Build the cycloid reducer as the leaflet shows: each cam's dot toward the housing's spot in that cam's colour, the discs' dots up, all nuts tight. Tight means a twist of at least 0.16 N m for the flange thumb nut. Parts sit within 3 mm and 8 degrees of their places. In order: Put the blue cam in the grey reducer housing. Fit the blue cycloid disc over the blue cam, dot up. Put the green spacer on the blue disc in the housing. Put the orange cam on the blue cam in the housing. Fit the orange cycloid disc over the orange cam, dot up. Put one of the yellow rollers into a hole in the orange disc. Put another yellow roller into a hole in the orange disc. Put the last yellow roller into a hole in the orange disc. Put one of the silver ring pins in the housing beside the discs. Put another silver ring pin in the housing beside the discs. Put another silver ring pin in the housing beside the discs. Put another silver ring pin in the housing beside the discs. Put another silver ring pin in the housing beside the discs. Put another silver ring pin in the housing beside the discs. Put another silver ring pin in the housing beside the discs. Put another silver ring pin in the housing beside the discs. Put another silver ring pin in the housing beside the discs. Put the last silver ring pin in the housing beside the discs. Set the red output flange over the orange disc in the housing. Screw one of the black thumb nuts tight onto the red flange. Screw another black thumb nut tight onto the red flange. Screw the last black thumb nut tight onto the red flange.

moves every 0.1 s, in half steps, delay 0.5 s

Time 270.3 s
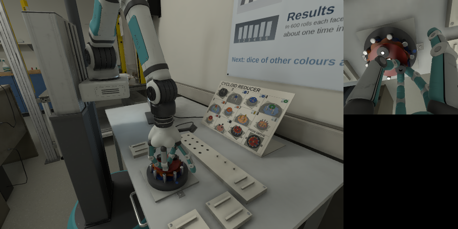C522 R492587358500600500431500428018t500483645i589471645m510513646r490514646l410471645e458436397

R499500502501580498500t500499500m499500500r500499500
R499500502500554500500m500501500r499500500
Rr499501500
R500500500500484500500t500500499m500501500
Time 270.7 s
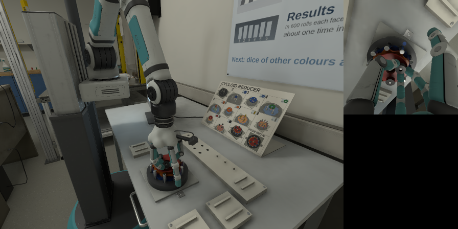C522 R492587358500600500400500500018t500483645i589471645m510513646r490514646l410471645e458437397

R500500500500452500500t500499500m501501500r499501500
R498500499498428499500t500497500m502503500r498503500
R499498502498410499500m502502499
R499498502500402500500
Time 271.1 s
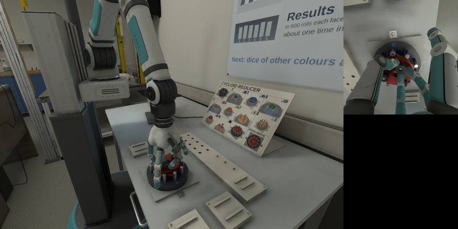C522 R492587358500600500417500556021t500481646i589471645m511514646r490515646l410471645e458437397

R500498500500400500500i509497495m501502500l491497495
R498498499500400500500t500499500i513496492r499501500l487496492
R498498501500400500500t500499501i513496492l487496492
R498498501500400500500i513496492m501501501l487496491
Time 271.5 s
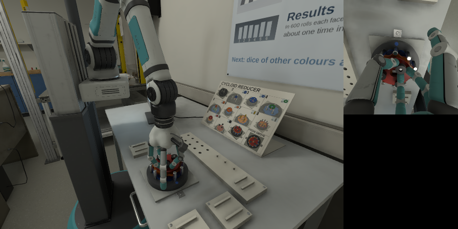C522 R492588358500600500404500528024t500480646i589471645m512516646r488516646l410471645e458437397

R499498502500400500500t500499501i509497494l491497493
R500498500500400500500t500499500i508497493r499501500l492497494
R500498500500398500500i505498495l494498495
R498500501500398500500
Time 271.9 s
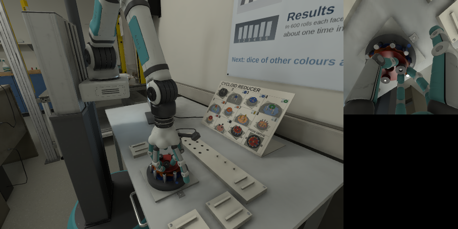C522 R492588358500600500411500454029t500478646i595469642m513518646r487518646l404469642e458437397

R498500501500400500500l498499498
R499498502500400500500
R499498502498400499500i502500498
R499498502498400499500i502500498
